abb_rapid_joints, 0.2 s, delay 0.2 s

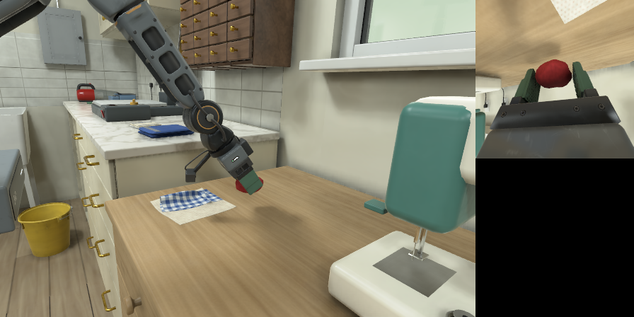R joints 15 47 99 -9 -1 9, 622 -150 857, 56 -15 -82, 26 97 0, 58. Torso joints 516. Camera 251 -648 1080, 54 80 -26, 83 -56 2
MoveAbsJ [15.0,47.0,98.7,-8.9,-1.0,9.0], vmax, fine, tool0;
g_MoveTo 57.8;
Set_torso [516.3];

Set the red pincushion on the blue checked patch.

MoveAbsJ [10.8,40.7,111.6,2.1,-7.7,-2.1], vmax, fine, tool0;
g_MoveTo 52.8;
